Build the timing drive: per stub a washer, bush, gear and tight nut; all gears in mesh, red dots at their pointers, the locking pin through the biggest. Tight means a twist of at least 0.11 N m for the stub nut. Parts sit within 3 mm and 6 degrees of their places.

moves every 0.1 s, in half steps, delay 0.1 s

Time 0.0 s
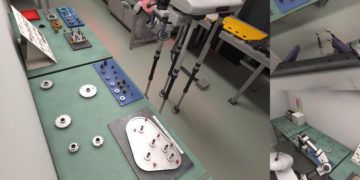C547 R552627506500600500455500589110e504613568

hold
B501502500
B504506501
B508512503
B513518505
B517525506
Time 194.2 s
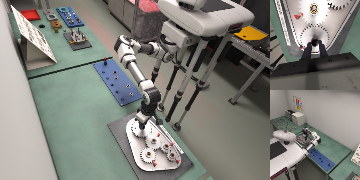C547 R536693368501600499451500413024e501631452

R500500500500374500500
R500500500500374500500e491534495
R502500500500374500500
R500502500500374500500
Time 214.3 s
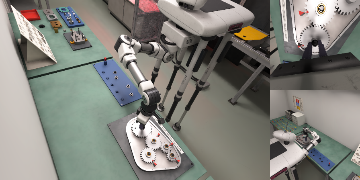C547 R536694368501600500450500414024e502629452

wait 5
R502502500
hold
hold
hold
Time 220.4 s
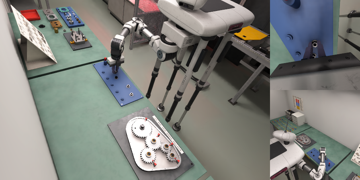C547 R491706483500600500583500556016e523653568

R511438471500488500500
R525416445500478498500
R539416408500464498500
R550436383500452500500
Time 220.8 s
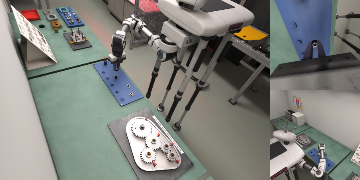C547 R496691473500600500574500567016e515645560

R556466368500446500500
R558488366500446500500
R558500366498446498500
R558500366498446500500
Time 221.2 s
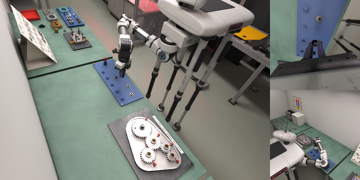C547 R506687450500600501549499587016e501640543

R560500366498446500500
R560502366500446500500
R558502366500446500500
R556502368500444500500
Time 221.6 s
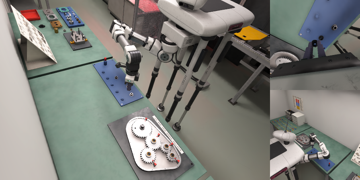C547 R519687421500600501509499600016e488637504

R556500368498444500500
R558500368498446500500
R558502366498446500500
R558502366498446500500
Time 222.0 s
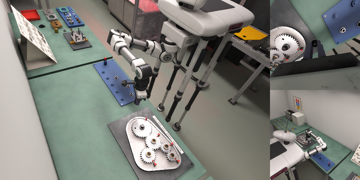C547 R529687398500600501476499597016e488637481

R556502368498446500500
R556502368498446502500
R553502371500448502500
R551502377500450502500
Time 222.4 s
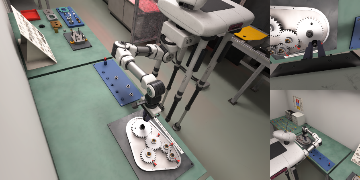C547 R541687371500600501441499581016e497639453

R542506396498456500500
R532508417498466500500
R518512446498478500500
R510514469498488502500
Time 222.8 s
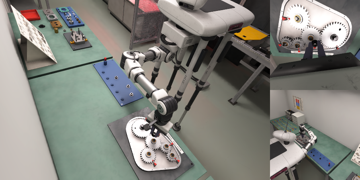C547 R550688351500600501421500561016e512642432

R502512486
R498506496500498500500
hold
hold
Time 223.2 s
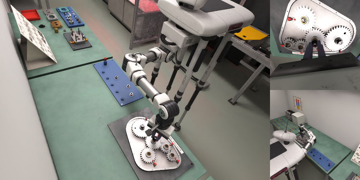C547 R551690349500600500419500559016e513643430

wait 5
R498502500
R498504500498500498500
R498508500
R498508500
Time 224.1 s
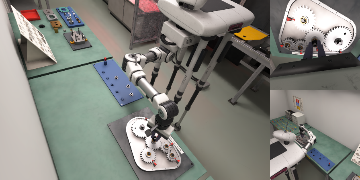C547 R550690349501600499419501559016e513643431

R500508498
R500508500
R500510500
R500510500
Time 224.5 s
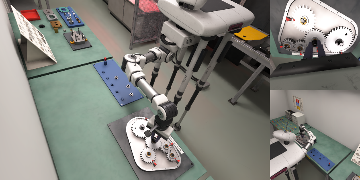C547 R550692349501600499419501559016e513644431

R500508500
hold
hold
R498502500500550500500
R500502500500600500500
